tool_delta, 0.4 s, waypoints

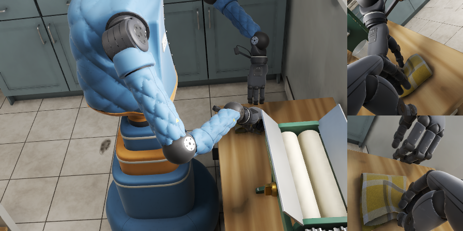R 177 1062 1059, 9 99 8, 74 -12 67, 7, tips 17 38 121, 25 60 123, 6 63 124, -14 62 121. L 194 1016 1185, 0 100 0, 19 0 98, 28, tips 17 -25 124, 26 -69 124, 6 -69 124, -15 -69 121. Camera 1080, -8 67 74, 99 12 0

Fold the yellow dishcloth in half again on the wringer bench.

R500496500497500500493t502515494i499489497m500493498r500495500 L500500500t500500500i500500500m500500500r500500500
